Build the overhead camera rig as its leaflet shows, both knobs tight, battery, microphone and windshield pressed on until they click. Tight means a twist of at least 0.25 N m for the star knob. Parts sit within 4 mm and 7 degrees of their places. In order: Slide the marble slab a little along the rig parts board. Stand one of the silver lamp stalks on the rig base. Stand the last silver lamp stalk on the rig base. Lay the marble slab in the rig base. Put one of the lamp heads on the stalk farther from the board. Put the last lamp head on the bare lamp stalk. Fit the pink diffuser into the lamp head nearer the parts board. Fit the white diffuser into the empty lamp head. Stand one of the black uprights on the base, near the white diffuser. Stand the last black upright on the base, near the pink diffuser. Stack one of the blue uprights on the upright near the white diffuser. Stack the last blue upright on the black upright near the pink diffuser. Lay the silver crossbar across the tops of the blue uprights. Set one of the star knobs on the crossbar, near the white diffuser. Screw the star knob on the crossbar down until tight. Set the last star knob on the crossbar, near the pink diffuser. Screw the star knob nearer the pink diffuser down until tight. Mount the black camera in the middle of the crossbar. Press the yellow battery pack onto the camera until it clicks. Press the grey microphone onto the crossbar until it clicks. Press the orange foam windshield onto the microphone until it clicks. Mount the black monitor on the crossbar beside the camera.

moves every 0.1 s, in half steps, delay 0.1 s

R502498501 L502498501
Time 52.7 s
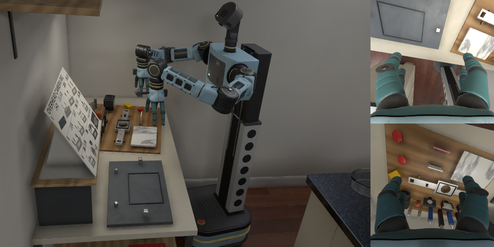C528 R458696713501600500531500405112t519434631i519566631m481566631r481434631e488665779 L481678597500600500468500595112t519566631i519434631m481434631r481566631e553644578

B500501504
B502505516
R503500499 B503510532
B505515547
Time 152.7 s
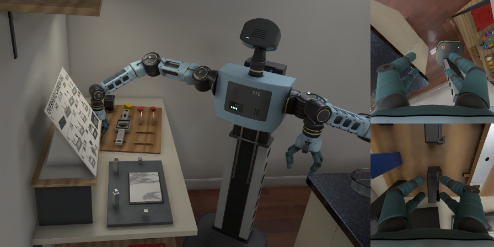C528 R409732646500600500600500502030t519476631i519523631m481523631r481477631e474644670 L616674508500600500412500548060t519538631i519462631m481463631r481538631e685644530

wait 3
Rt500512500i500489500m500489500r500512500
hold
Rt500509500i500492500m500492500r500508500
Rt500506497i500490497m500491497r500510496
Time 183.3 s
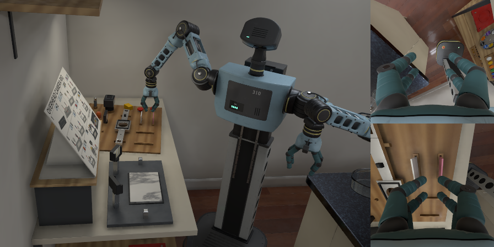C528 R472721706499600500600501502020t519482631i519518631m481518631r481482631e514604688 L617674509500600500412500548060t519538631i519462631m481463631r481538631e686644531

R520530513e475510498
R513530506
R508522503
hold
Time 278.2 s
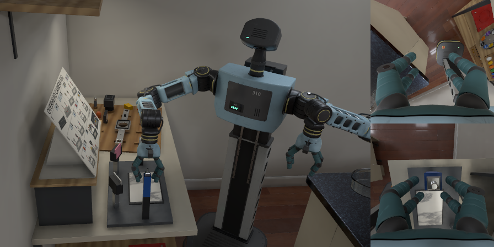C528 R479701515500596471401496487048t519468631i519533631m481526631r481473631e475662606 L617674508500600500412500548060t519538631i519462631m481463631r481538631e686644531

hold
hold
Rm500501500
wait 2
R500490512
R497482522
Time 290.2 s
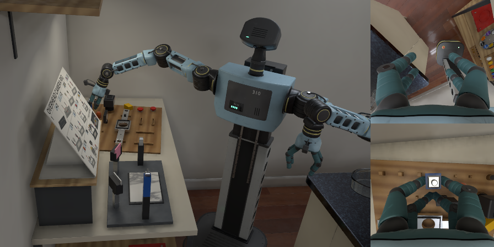C528 R394713687462593501493496600019t519484629i519519630m481506630r481497631e487636686 L616674509500600500412500548060t519538631i519462631m481463631r481538631e686644531

R547464450500470500500
R557466442500464500500
R563466436498462499500
R566466436498460499500
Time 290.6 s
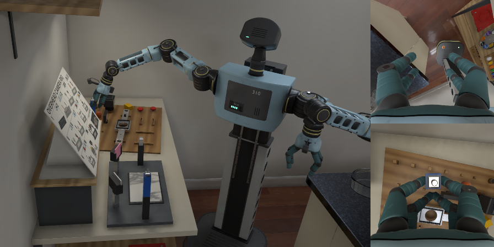C528 R402708678462592495476495597019t519484629i519519630m481506630r481497631e493631690 L616674509500600500412500548060t519538631i519462631m481463631r481538631e685644530

R567466434498460499500
R566466436498460499500
R567466434498460499500
R567466434498460499500t500527486i500456469e541494517
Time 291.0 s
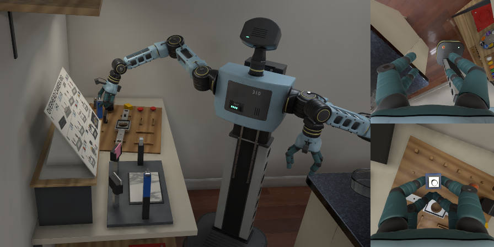C528 R413702667464592487455495589019t519484629i519519630m481506630r481497631e501626694 L616674509500600500412500548060t519538631i519462631m481463631r481538631e685644530

R567466434498460499500
R565466433498460499500
R564466434499460497500
R564466434499458497500
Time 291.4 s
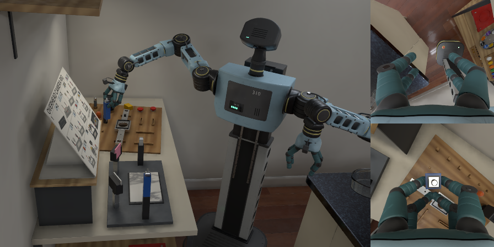C528 R423697657467592480438495578019t519484629i519519630m481506630r481497631e508624697 L617674509500600500412500548060t519538631i519462631m481463631r481538631e685644530

R564466434498458499500
R564468432498460499500
R564470432498460499500
R564474432499460497500
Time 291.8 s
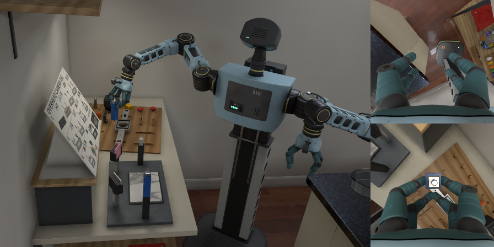C528 R435691644474593473420495559019t519484629i519519630m481506630r481497631e513623698 L617674509500600500412500548060t519538631i519462631m481463631r481538631e685644530

R561478432497460498500
R555484433497462498500
R552490436498464499500e491514503
R549492436498466499500
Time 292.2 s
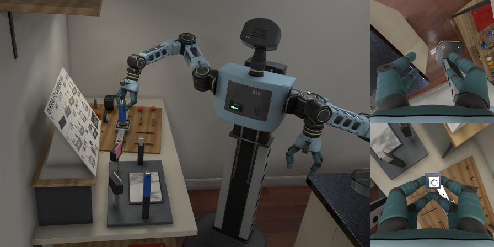C528 R445687633481593468409495540019t519484629i519519630m481506630r481497631e514623698 L617674508500600500412500548060t519538631i519462631m481463631r481538631e685644530

R549496436498466499500
R546498437498466499500
R547500435498466499500
R546500437498468499500
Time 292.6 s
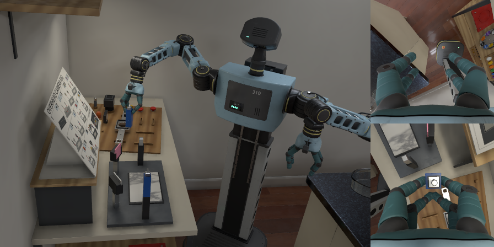C528 R453687622488593465402495521019t519484629i519519630m481506630r481497631e511625698 L617674508500600500412500548060t519538631i519462631m481463631r481538631e686643531

R546500437498468499500
R545500439500468500500
R543500442500468500500t500526487i500456468
R539500447500470500500
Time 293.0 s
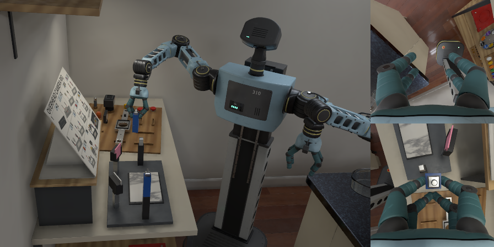C528 R461687611495593463400495502019t519484629i519519630m481506630r481497631e505626696 L617674508500600500412500548060t519538631i519462631m481463631r481538631e686643531

R532500459498476499500
R524498468498484499500
R514498483498490499500
hold
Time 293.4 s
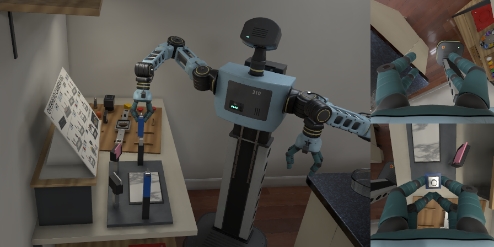C528 R466687604500593463401496489019t519484630i519519630m481506630r481497631e500627693 L617674508500600500412500548060t519538631i519462631m481463631r481538631e686643531

hold
R503498502
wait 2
R502502501
R502504501
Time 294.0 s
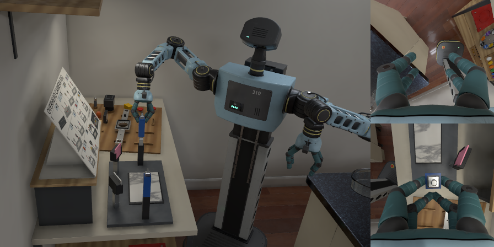C528 R467687603501593463401496488019t519484630i519519630m481506630r481497631e499627693 L617674508500600500412500548060t519538631i519462631m481463631r481538631e686643531

R502506501
R502506504
R502508504
R502508504498500499500
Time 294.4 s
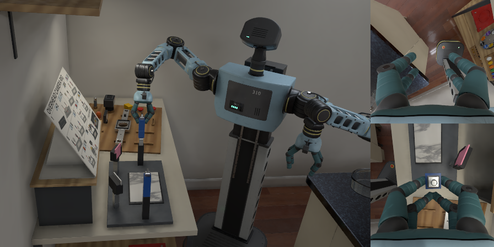C528 R467688603501593462401496488019t519484630i519519630m481506630r481497631e499627693 L617674508500600500412500548060t519538631i519462631m481463631r481538631e686643531

R502508504
R501508503
R502510501
R502510501
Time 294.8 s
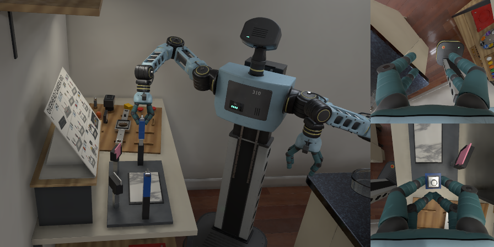C528 R467690604502592462401497488019t519484630i519519630m481506630r481497631e499627693 L617674508500600500412500548060t519538631i519462631m481463631r481538631e686643531

R502512501
R503512502
R503516502
R503520502
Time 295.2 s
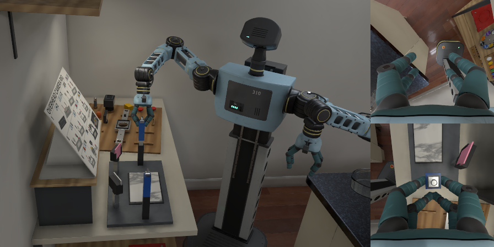C528 R467692603502592462401497488019t519484630i519519630m481506630r481497631e498627692 L617674508500600500412500548060t519538631i519462631m481463631r481538631e686643531

R502522501
R502524501
R502522501
R501522503i500456467
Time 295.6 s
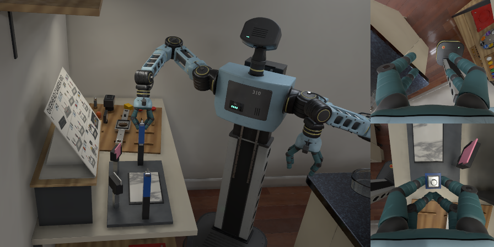C528 R467697603502592462401497488019t519484630i519519630m481506630r481497631e497627692 L617674508500600500412500548060t519538631i519462631m481463631r481538631e686643531

R501514503
hold
hold
R503500502
hold
